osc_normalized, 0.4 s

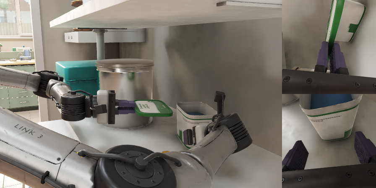R 667 -260 64, 42 82 -40, 89 -46 0, 94. L 535 -75 131, 91 -41 -5, -5 2 -100, 9. Base. Camera 129 -756 340, 53 82 -21, 84 -55 0

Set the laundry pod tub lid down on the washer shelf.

[-0.401, 0.155, 0.131, -0.350, 0.177, 0.001, -1.00, -0.520, 0.142, -0.144, 0.030, 0.043, 0.057, 1.00, 0.000, 0.000, 0.000]
